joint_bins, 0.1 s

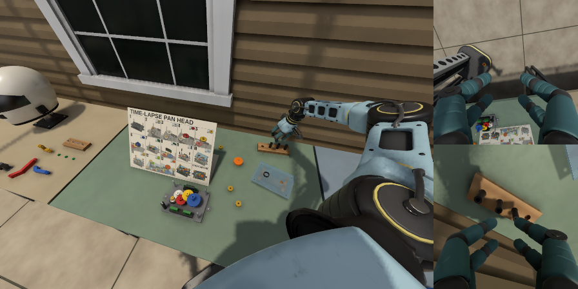R joints 90 80 -120 68 -75 50 82, 453 -603 105, 23 -2 -97, 15 99 2, 23, tips 19 -20 131, 19 20 131, -19 20 131, -19 -20 131. L joints 95 120 -67 126 -75 113 44, 236 471 372, 0 0 -100, 82 57 0, 40, tips 19 28 131, 19 -28 131, -19 -28 131, -19 27 131. Torso joints 797. Base. Head -30 48. Camera 120 -40 676, 58 -33 -74, -50 -87 0

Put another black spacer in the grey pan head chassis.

129 127 126 127 130 128 127 53 128 128 128 128 128 128 128 128 128 128 128 128 128 128 128 128 128 128 128 92 128 128 128 128 128 128 128 128 128 128 128 128 128 128 128 128 128 128
